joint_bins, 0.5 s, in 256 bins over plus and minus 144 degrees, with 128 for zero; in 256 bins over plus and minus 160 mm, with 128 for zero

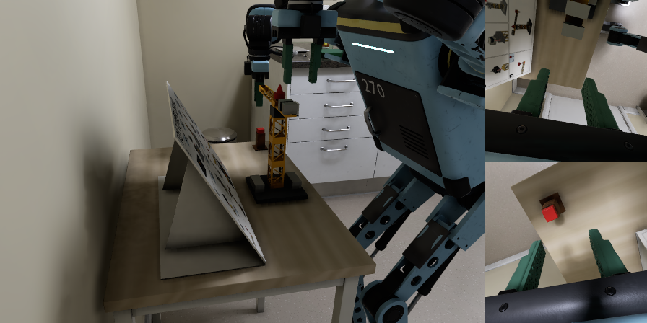R joints 134 74 -104 139 94 -87 77, 343 -298 170, 1 1 -100, 21 98 1, 54. L joints 139 31 -82 118 -66 98 -4, 378 98 316, 0 1 -100, -100 5 0, 41. Torso joints 391. Base. Camera 668 781 456, -23 -89 -40, -97 25 1

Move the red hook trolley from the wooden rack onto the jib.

120 132 124 129 117 133 119 126 129 131 129 128 129 130 126 95 128 128 128 128
